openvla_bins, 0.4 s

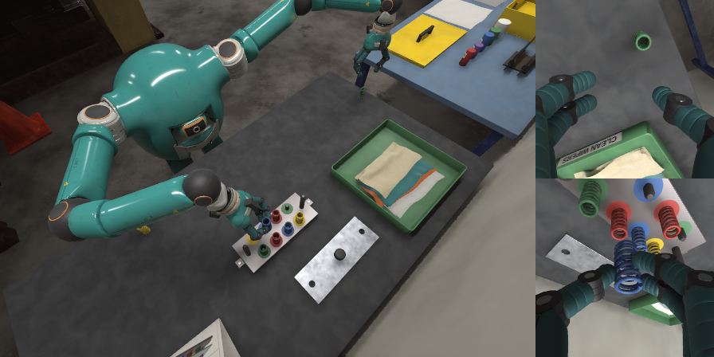R -10 120 654, 50 44 74, -3 -85 52, 15, tips 0 -16 145, 12 15 146, -12 19 146. L 387 -420 946, 5 52 85, 99 -14 3, 50, tips 0 34 145, 12 -33 147, -12 -33 146. Base. Camera 777, -5 -51 -86

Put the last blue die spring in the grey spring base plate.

122 120 157 127 120 114 2 128 128 128 128 128 128 128 128 128 143 121 156 129 126 122 101 128 128 128 128 128 128 128 128 128 128 128 128
